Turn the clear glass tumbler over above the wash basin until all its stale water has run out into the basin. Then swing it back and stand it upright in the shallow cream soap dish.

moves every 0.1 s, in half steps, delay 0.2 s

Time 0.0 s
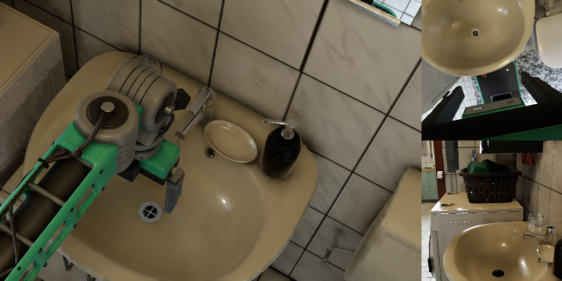C558 R493750374500600500588500452110e448680293

hold
R500504507502500499500
R499512517503500498500
R496522534506498498500
R492532553512496497500
R489544571516496495500
R487554587520496494500
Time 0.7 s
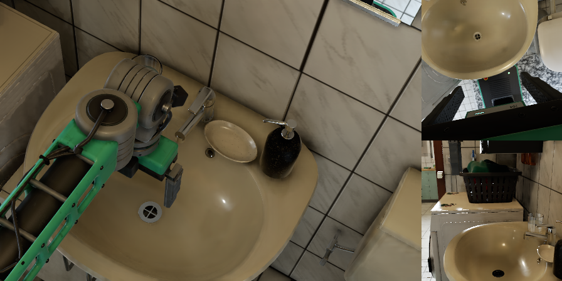C558 R493753379501600503588500453110e449679294

R485564598523494492500
R485568602528494491500
R485568602528494491500
R484564604530492490500
R485564605531492489500
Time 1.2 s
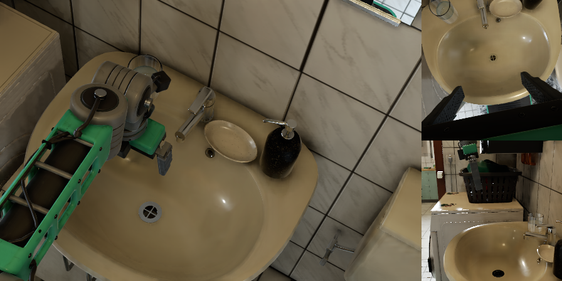C558 R490768402507598521590503457110e453679302

R485566602531492489500
R488570603534492490500
R486572604536492489500
R489572600537492488500
R492570598540490488500
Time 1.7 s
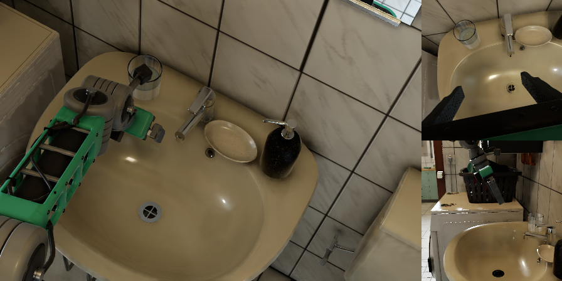C558 R487785428513589544593504464110e457681316

R494566590542490487500
R496562581543490486500
R496556572542490484500
R496552560541490486500
R497542547537490488500
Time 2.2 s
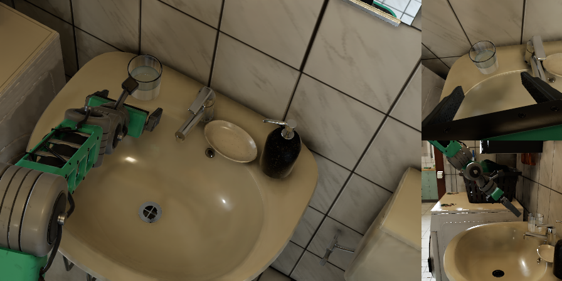C558 R485802452518568571596503473110e460689336

R498536534532492491500
R501524523524494494500
R500514514517496494500
R500506507511498495500
hold
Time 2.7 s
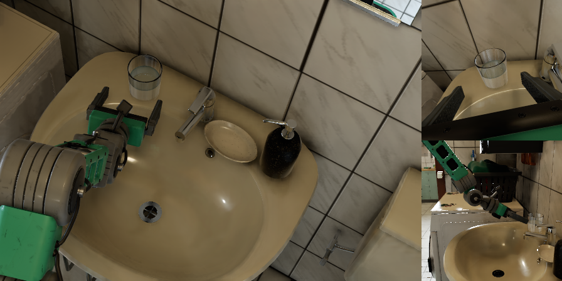C558 R485812461518546587598501480110e463702351

hold
R501500502
R503504508
R506508520
R511516536
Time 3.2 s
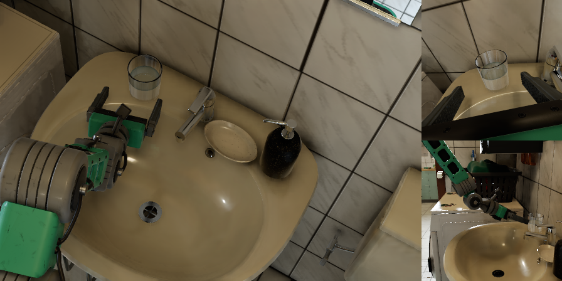C558 R485812462518542589598500480110e463704353

R515522550
R519528559
R520528563
R517528563
R514526558
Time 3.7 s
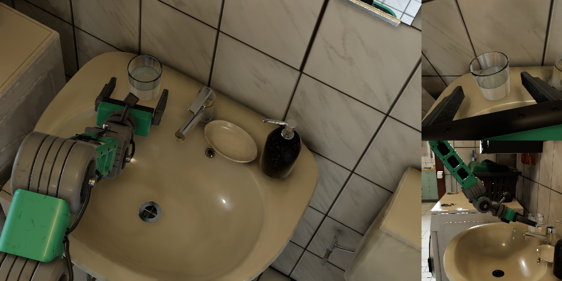C558 R489817474518542589598500480110e465711360

R509524551
R506520542501500502480
R502514529
R502508518
hold
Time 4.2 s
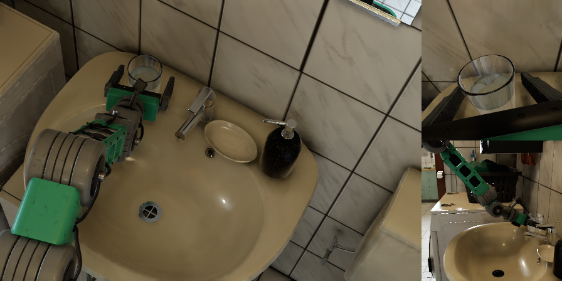C558 R492824487518542589598500480110e467722368

hold
R500500500
R500500500500500500460
R500500500500500500460
R500500500500500500460
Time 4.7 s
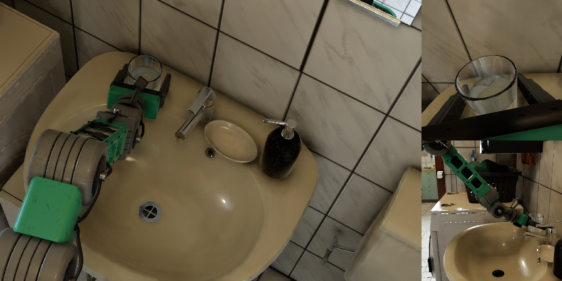C558 R492824488518542589598500480086e468724369

R500500500500500500490
R500496500500500500490
R500490500500500500490
R500478500
R498460501
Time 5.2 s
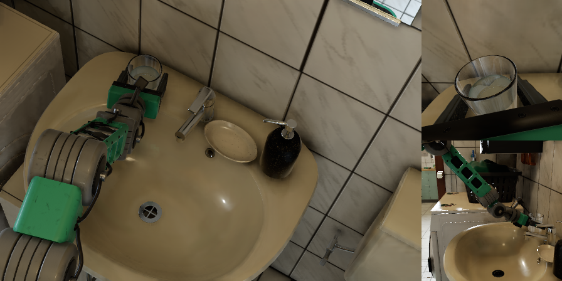C558 R492824488518542589598500480076e468724369

R498452501
R500448500
R500456500
R500468500
R500482500
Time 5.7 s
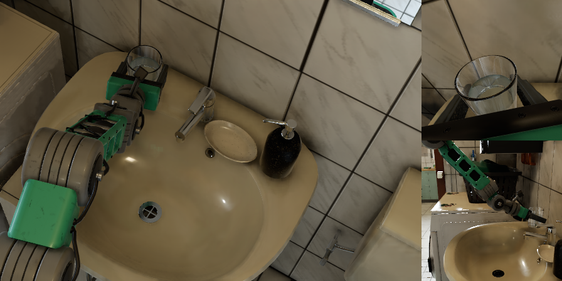C558 R492815488518542589598500480076e467718366

R499492498
hold
hold
hold
R499498491
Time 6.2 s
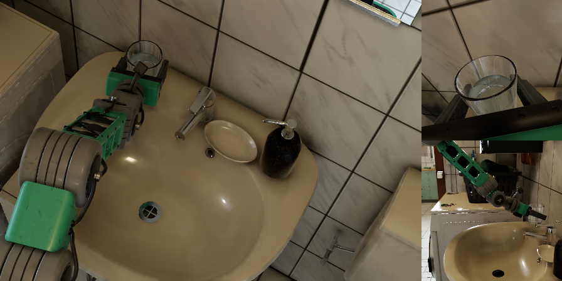C558 R492812488518542589598500480076e466716364

R497498481
R493498464
R491498449
R489500431
R487500418
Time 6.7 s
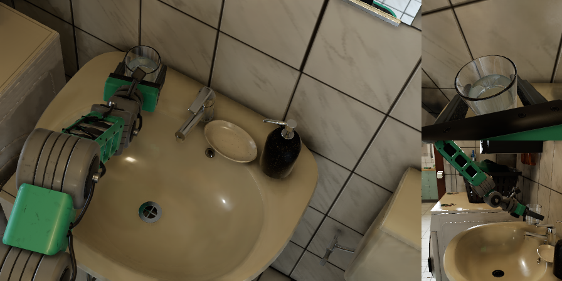C558 R491812483518542589598500480076e466714363

R485500410500502504500
R483498408501506509500
R484500420502510518500
R486500438504512524500
R492500458505514530500
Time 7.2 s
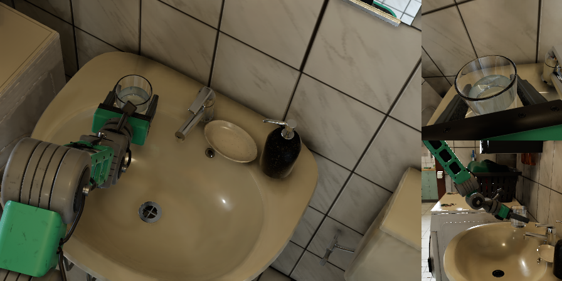C558 R487812462518542589597505478076e464705353

R495502470507518536500
R498500482510524548500
R500500493511528557500
R502498499513530563500
R502498499513530563500
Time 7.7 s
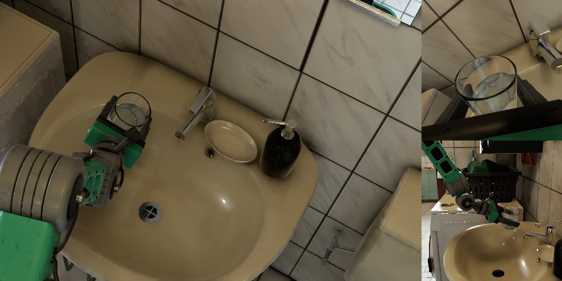C558 R485812453518542589585538464076e463702349

R500498500511528557500
R499498498508524549500
R499498498509520544500
R499498498509518540500
R500498500508518538500
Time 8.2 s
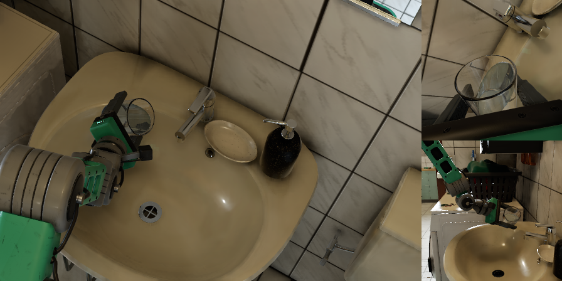C558 R485812453518543589545576454076e463702349

R500498500507518536500
R500498500507518536500
R499498498507516536500
R499498498507516536500
R501498497508518538500
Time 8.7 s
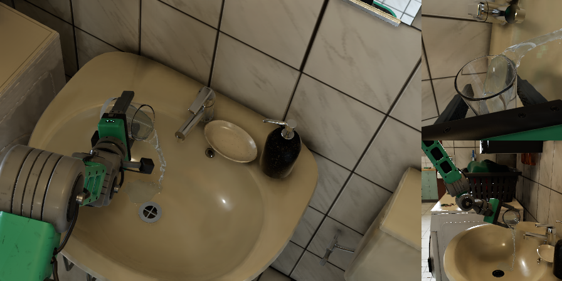C558 R485812453518542589510589455076e463702349

R500498500507520541500
R500498500507520541500
R500498500508522545500
R502500499511524550500
R500500500513526556500
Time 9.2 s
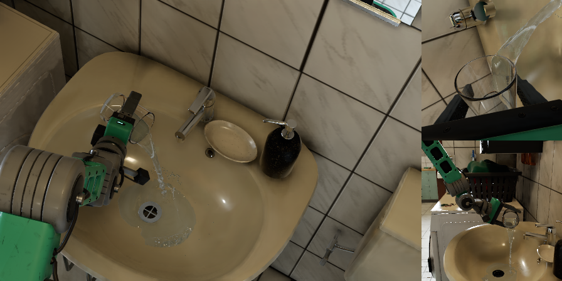C558 R485812453518543589472589463076e463702348

R500500500511528562500
R500498500511530564500
R500496500511532564500
R499498498512530559500
R499498498512526555500
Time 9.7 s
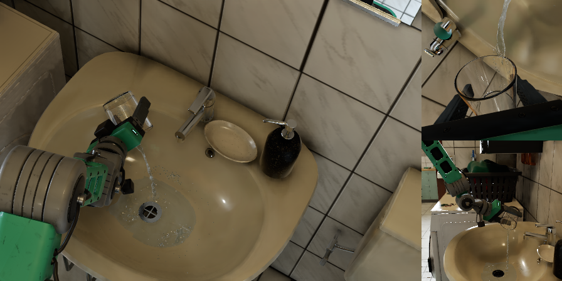C558 R485812453518543589424563485076e463702348

R501500497509520544500
R500498500506516534500
R500498500504512524500
R498498501503508515500
hold
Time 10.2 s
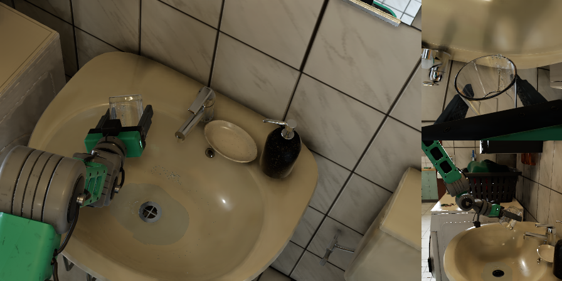C558 R485812453518543589404528506076e463702348

R500498500501500502500
hold
hold
hold
R499500498499494487500
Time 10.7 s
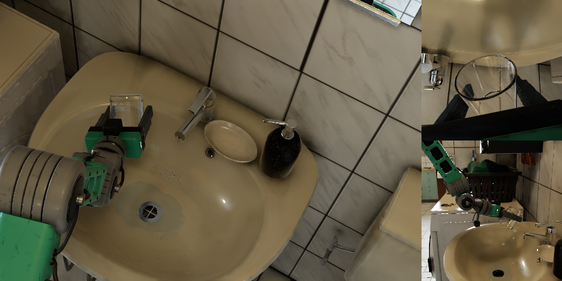C558 R485812453518543589403523508076e463702348

R501500497495486470500
R501500497491476449500
R502498499488468434500
R500498500484462420500
R500498500483458411500
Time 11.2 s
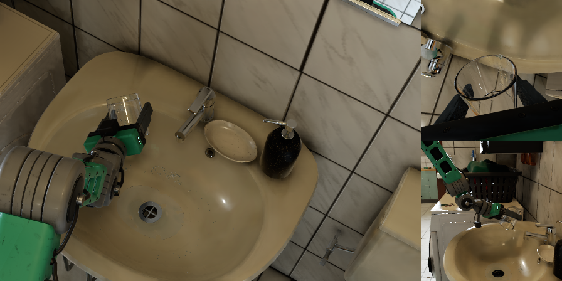C558 R485812453518542589412548495076e463702348

R498498501483454404500
R500498500482452402500
R500498500481452400500
R500498500483454404500
R500498500483458411500
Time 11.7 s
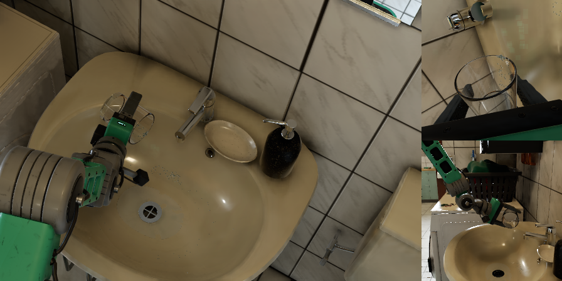C558 R485812453518542589482590460076e463702348

R502500499484462420500
R502498499486466430500
R502498499490470440500
R505492497492478451500
R511484491493484459500
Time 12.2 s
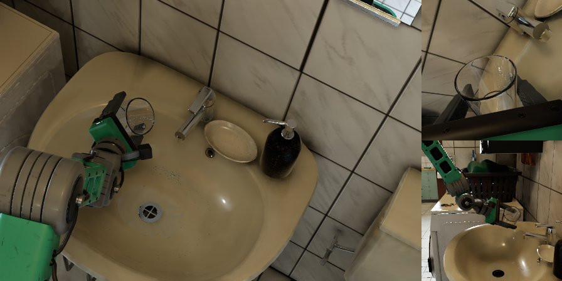C558 R485812453518543589558568455076e463702348

R523472485492488462500
R541462478489492462500
R559456474489494462500
R574456467489496462500
R590462463489498462500
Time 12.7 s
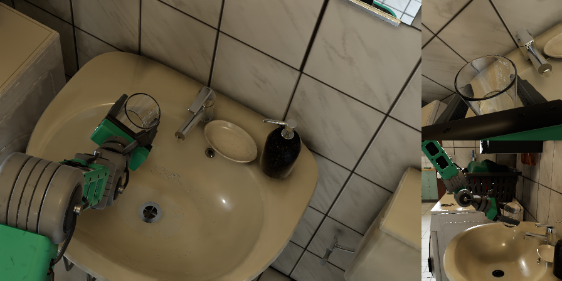C558 R491806450523543587584537460076e463698344

R599470465489500464500
R604482473490502470500
R607496481490506478500
R604512495493508485500
R603524505496510491500
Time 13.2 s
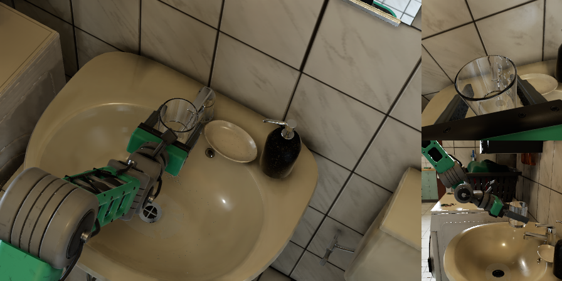C558 R515799441535542584591507459076e468694335

R595540517498510494500
R582548528499508498500
R566548539500506500500
R551542541
R532538539
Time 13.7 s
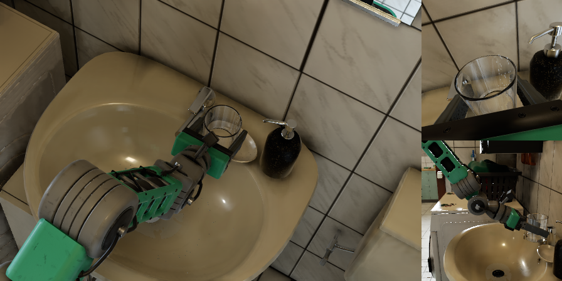C558 R539808445543543580588500452076e479702343

R519532533
R510522527
R505514518
R502506511
hold
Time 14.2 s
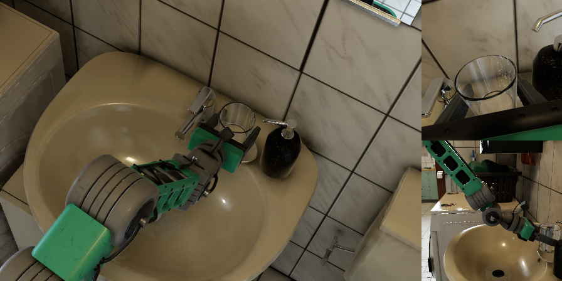C558 R546816453544542579587500451076e486712351

hold
R499498498
hold
R500502500
R498508501
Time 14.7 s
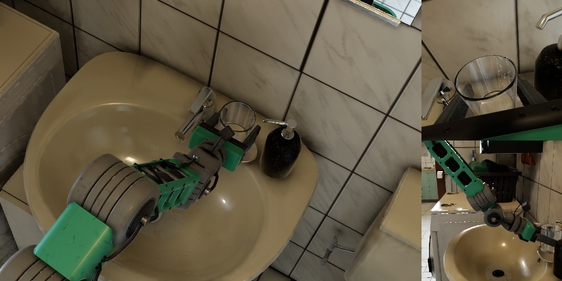C558 R546817454544542579587500451076e486714352

R498514501
R498520501
R500520500
R500518500
R499514498
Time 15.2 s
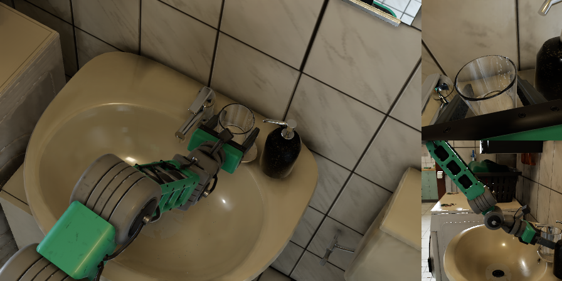C558 R546820454544542579587500451076e487716353

R499510498
hold
R500502500
hold
hold
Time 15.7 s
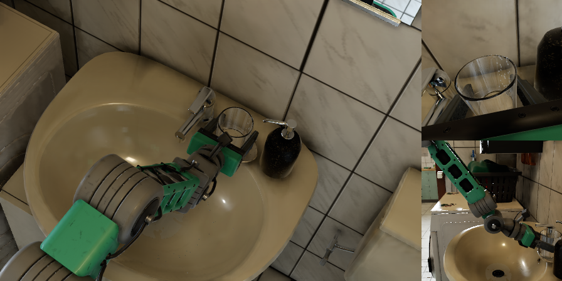C558 R546823454544542579587500451076e487718354

R500500500500500500520
hold
hold
hold
hold
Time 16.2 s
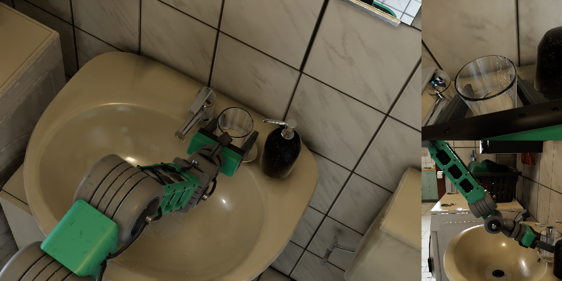C558 R546823454544542579587500451081e488718355

hold
R498498497
R495492489
R490484478
R482474464
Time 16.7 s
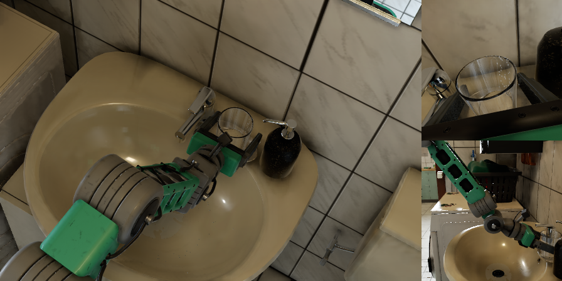C558 R546823454544542579587500451096e487718354

R474464453
R467450442
R463438436
R463426436
R469424441
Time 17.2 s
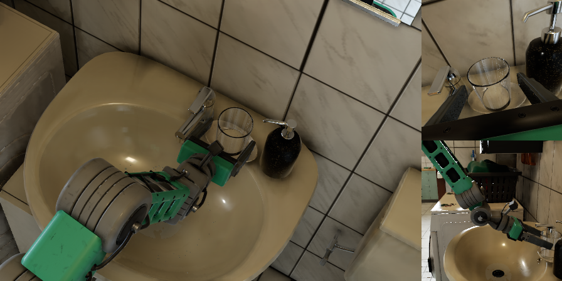C558 R540814443544542579587500451096e483708347

R478430455
R484446468
R489462479
R493478485
hold
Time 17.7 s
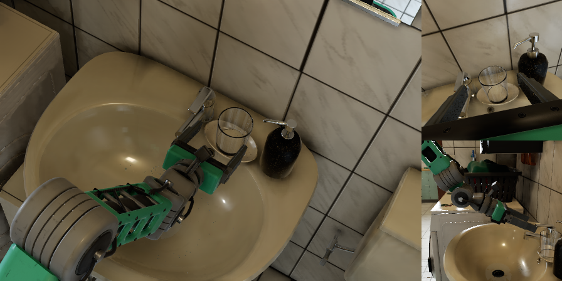C558 R533797430544542579587500451096e474694332

Re503488508
hold
hold
hold
hold
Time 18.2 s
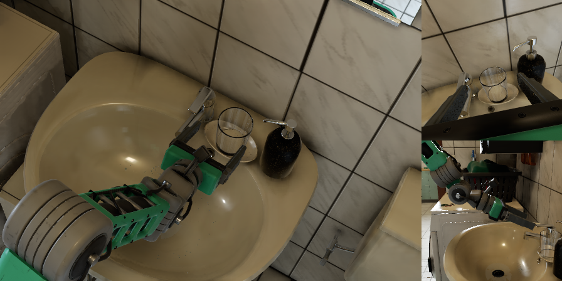C558 R532796429544542579587500451096e472691329

hold
hold
hold
hold
hold
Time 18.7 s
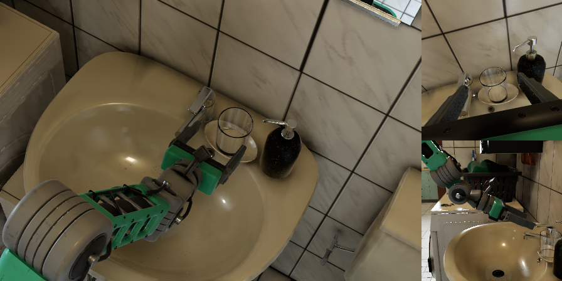C558 R532796429544542579587500451096e472691329

hold
hold
hold
hold
hold
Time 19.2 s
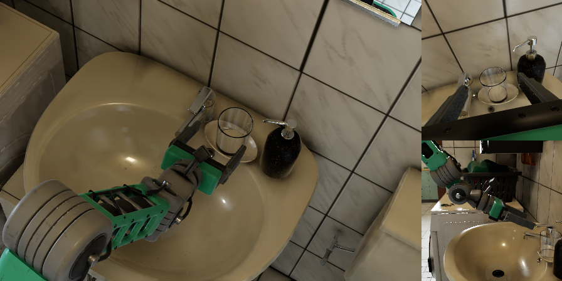C558 R532796429544542579587500451096e472691329

hold
hold
hold
hold
hold
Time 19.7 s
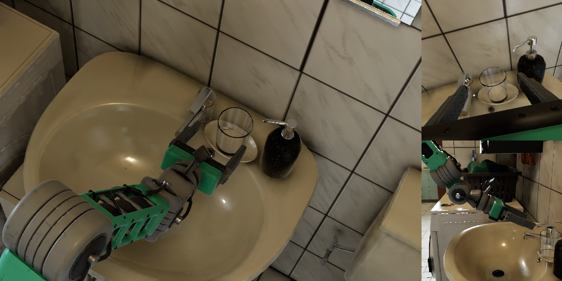C558 R532796429544542579587500451096e472691329

done
